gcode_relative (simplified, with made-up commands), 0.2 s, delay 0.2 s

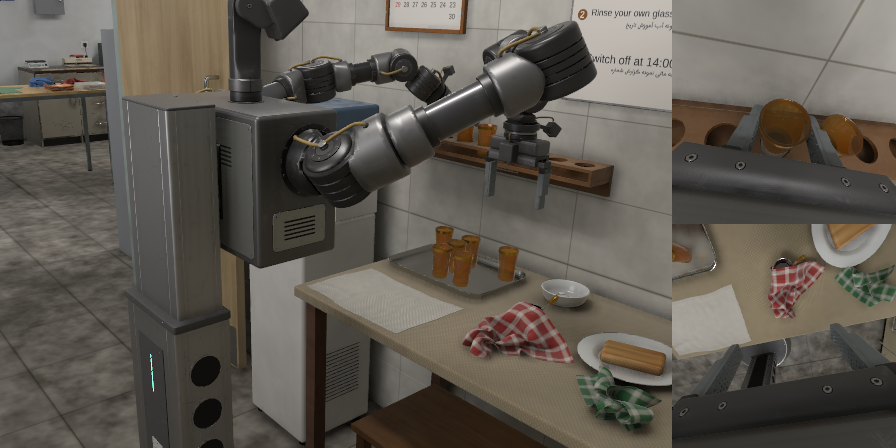R 479 -326 337, 0 0 -100, 0 -100 0, 110. L 869 121 400, 84 -9 -53, -11 -99 0, 52. Base. Camera -636 -1086 689, 61 73 -31, 77 -64 2

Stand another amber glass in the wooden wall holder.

T2 G91 G1 X0.4 Y0.1 Z-4.2 A0.0 B0.0 C0.0 S49.6
